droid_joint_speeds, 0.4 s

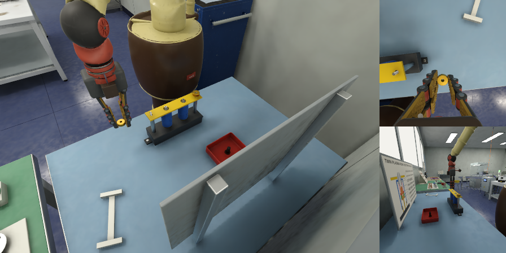R joints 54 18 33 90 0 39 -42, 365 -458 941, 0 0 -100, -20 -98 0, 22. Torso joints 258. Camera 785 -570 1377, -46 45 -76, 67 74 4

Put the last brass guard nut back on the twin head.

[-0.04, -0.12, -0.05, 0.05, 0.00, 0.12, -0.68, 0.90, 0.000]
